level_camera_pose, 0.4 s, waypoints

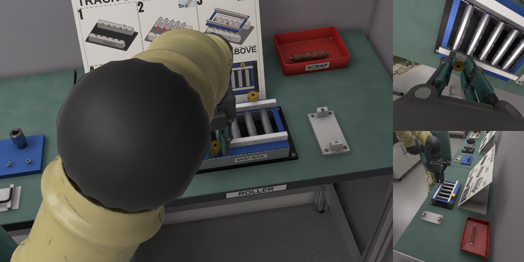R -15 767 652, 1 100 2, 98 -1 21, 22. Camera 1700, -5 74 67, 100 7 0
R496692413501600502598499521022

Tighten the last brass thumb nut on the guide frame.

R496692413501600502598499522039
